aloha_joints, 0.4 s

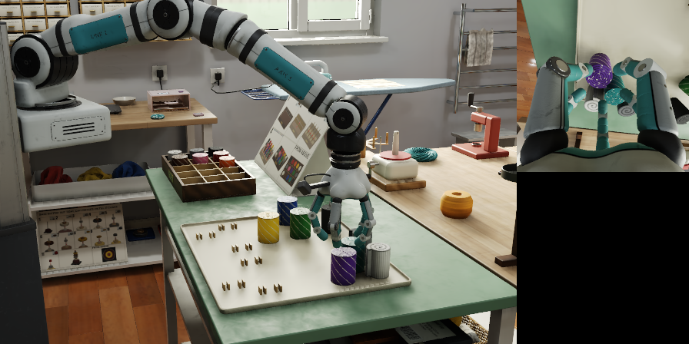R joints 56 67 56 0 57 -85, 457 -577 907, 0 0 -100, 87 49 0, 60, tips 0 -38 146, 36 -12 147, 22 30 146, -23 31 147, -36 -12 146. Torso joints 780. Base. Camera -382 -1441 1396, 56 78 -28, 81 -59 -1
[0.969, 1.168, 0.985, 0.002, 0.990, -1.479, 0.38, 0.000, -0.038, 0.146, 0.036, -0.012, 0.147, 0.022, 0.030, 0.146, -0.023, 0.031, 0.147, -0.036, -0.012, 0.146, 0.780, 0.000, 0.000, 0.000]

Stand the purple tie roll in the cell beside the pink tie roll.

[0.973, 1.178, 0.974, -0.001, 0.987, -1.481, 0.38, 0.000, -0.037, 0.146, 0.036, -0.011, 0.146, 0.022, 0.030, 0.146, -0.023, 0.031, 0.147, -0.035, -0.012, 0.146, 0.780, 0.000, 0.000, 0.000]
